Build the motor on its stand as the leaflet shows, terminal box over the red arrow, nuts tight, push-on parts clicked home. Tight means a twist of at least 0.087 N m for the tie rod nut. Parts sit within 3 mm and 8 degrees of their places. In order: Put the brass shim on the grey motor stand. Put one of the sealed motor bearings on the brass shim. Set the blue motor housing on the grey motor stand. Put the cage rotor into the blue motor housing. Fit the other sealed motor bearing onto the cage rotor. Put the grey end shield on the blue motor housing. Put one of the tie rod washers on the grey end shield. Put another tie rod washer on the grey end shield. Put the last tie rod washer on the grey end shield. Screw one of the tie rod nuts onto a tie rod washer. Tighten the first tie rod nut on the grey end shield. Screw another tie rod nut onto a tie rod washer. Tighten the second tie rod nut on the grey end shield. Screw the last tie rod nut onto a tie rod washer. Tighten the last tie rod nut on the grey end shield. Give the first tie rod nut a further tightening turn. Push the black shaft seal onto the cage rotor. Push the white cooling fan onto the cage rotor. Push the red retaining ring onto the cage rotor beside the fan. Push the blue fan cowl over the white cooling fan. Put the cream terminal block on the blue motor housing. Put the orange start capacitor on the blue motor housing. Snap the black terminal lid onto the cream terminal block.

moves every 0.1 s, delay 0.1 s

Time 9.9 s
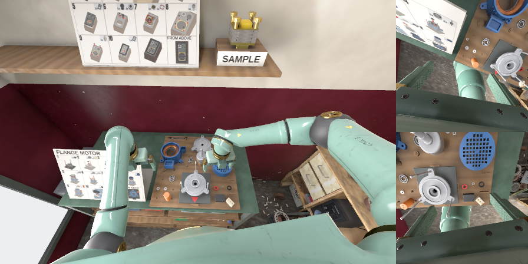C549 R524656329500600500599500513110e584568309 L438645321500600500599500513110e443611252 E491549

hold
B499499504
B497498514
B495496526
B492493538
B490490550
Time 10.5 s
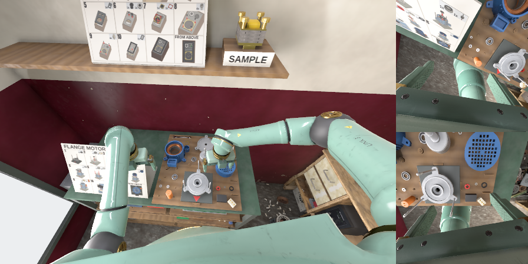C549 R524656329500600500599500513110e585568308 L439645320500600499599500513110e443611253 E491549

B488489560
B487488565
B486487570
B486486573
B486486573
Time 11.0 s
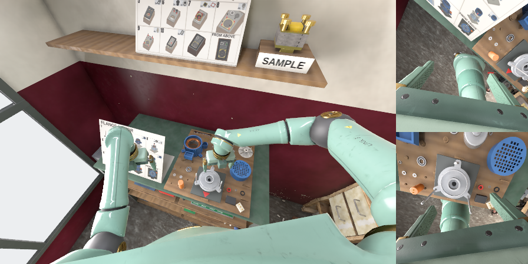C549 R524656329500600500599500513110e586568307 L439645320500600499599500513110e443611255 E491549

B486487570
B487488564
B489490555
R500500500 L500500500 B490492546
B493494535
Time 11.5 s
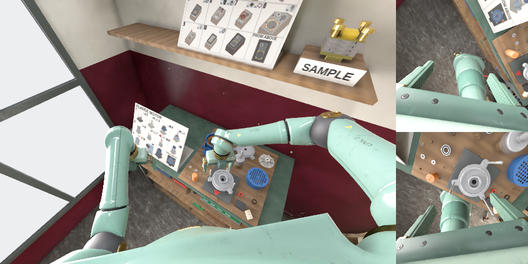C549 R524656329500600500599500513110e585568308 L438645321500600500599500513110e443611254 E491549

B496496522
B498498509
hold
hold
hold
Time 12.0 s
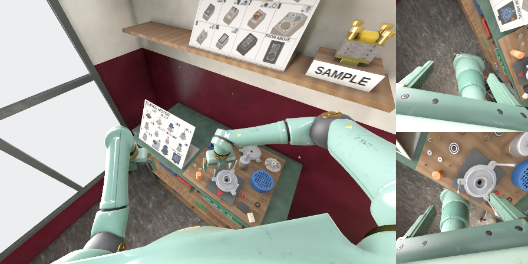C549 R524656329500600500599500513110e584568309 L439645320500600500599500513110e443611252 E491549

hold
E491498
E468491
E438483
E416478
E414477
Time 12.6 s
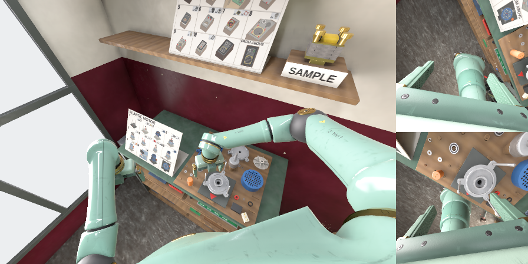C547 R508657331500600500596500529110e571568321 L425646309500600499596500529110e440612242 E482547

E435483
hold
hold
hold
hold
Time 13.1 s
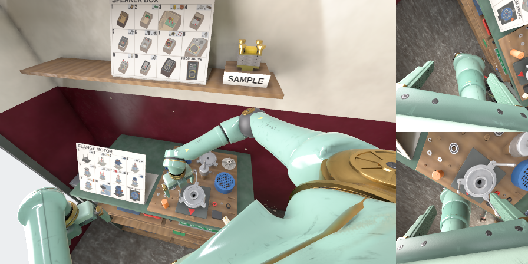C542 R480658329500600500584500554110e543570337 L406647285500600500584500554110e439613225 E466543

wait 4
L500501500
L500502500
R500499500e501502501 L500504499e501505500
Re501503502 L500505499e502507501
Re501503502 L501506500e501508501
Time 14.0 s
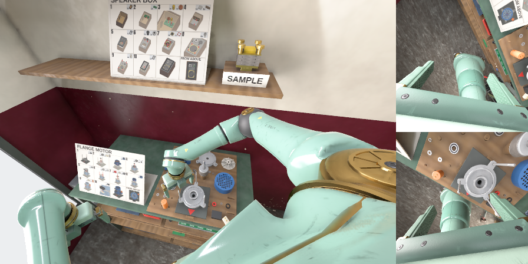C542 R480658329500600500584500554110e543570337 L406648285500600500584500554110e439613225 E466543

Re501503502 L501506501e500508501
Re502503502 L500508499e500509500
Re502504502 L500509499e500510500
Re502505503 L500511500e500511500
Re502505503 L500512500e501512501
